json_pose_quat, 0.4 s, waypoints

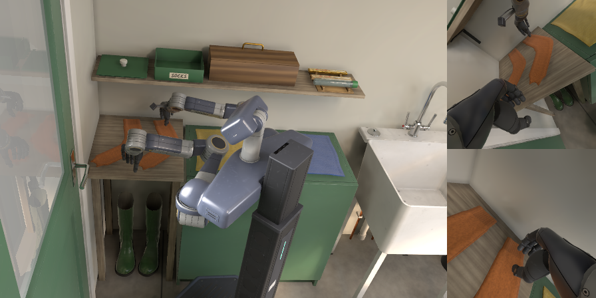R 670 -273 890, 12 -8 -99, 85 -51 14, 32, tips 15 24 125, 21 71 126, 4 71 126, -12 71 122, -28 73 110. L 474 104 943, 4 6 -100, -76 65 0, 32, tips 15 -23 125, 21 -71 126, 4 -71 126, -12 -71 121, -28 -73 109. Base. Camera -534 1057 2098, 43 -67 -60, -79 -61 12
{"right": {"position": [0.670, -0.273, 0.890], "rotation": [0.063, 0.869, 0.489, 0.033], "gripper": 0.032, "thumb": [0.015, 0.024, 0.125], "index": [0.021, 0.071, 0.126], "middle": [0.004, 0.071, 0.126], "ring": [-0.012, 0.071, 0.122], "little": [-0.028, 0.073, 0.110]}, "left": {"position": [0.474, 0.104, 0.943], "rotation": [0.031, -0.416, 0.909, 0.017], "gripper": 0.032, "thumb": [0.015, -0.023, 0.125], "index": [0.021, -0.071, 0.126], "middle": [0.004, -0.071, 0.126], "ring": [-0.012, -0.071, 0.121], "little": [-0.028, -0.073, 0.109]}, "base": [0.000, 0.000, 0.000]}

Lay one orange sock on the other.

{"right": {"position": [0.699, -0.302, 0.884], "rotation": [0.077, 0.886, 0.455, 0.037], "thumb": [0.015, 0.023, 0.125], "middle": [0.004, 0.071, 0.125], "ring": [-0.012, 0.072, 0.122]}, "left": {"position": [0.512, 0.024, 0.911], "rotation": [0.046, -0.296, 0.954, 0.016], "middle": [0.004, -0.071, 0.125], "ring": [-0.012, -0.071, 0.122]}}
